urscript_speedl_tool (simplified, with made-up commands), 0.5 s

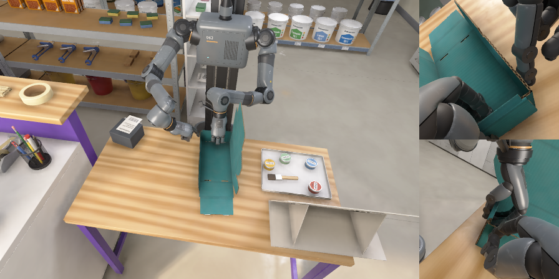R -86 889 839, 1 97 25, 100 0 -4, 0, tips 35 77 95, 29 109 121, 6 40 65, -13 38 59. L 58 917 866, 0 95 32, -2 -32 95, 6, tips 16 -37 122, 25 -59 124, 6 -60 122, -14 -60 120. Base. Camera 1752, 3 73 68, 100 -3 0

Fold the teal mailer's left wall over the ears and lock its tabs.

right: speedl(in_tool([-0.001, -0.020, 0.000, 0.00, 0.00, 0.00]), a=5)
right: rq_move(255)
right: set_thumb([0.000, 0.000, 0.000])
right: set_index([0.001, 0.004, -0.002])
right: set_middle([0.000, 0.000, 0.000])
right: set_ring([0.000, 0.000, 0.000])
left: speedl(in_tool([0.000, 0.000, 0.000, 0.00, 0.00, 0.00]), a=5)
left: rq_move(255)
left: set_thumb([0.000, 0.000, 0.000])
left: set_index([0.000, 0.000, 0.000])
left: set_middle([0.000, 0.000, 0.000])
left: set_ring([0.000, 0.000, 0.000])
set_base([0.000, 0.000, 0.000])
